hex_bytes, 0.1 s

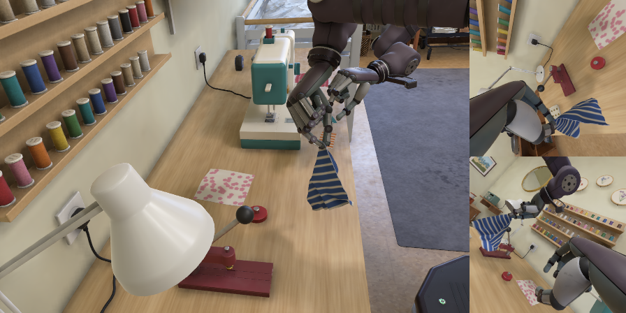R 232 469 904, -62 73 -29, -67 -68 -30, 15, tips 15 19 139, 15 65 141, 7 35 80, -9 32 70, -22 31 63. L 145 400 649, 28 81 -52, 95 -18 24, 0, tips 14 -37 139, 15 -47 142, 7 -37 65, -9 -36 58, -23 -35 52. Camera 674, -5 55 84, 100 8 0

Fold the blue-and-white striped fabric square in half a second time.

84781F8198F07F3832DD1800800800800800800800800800800800800800800800800800800800800800FFF800800800800800800800800800800800800800800800
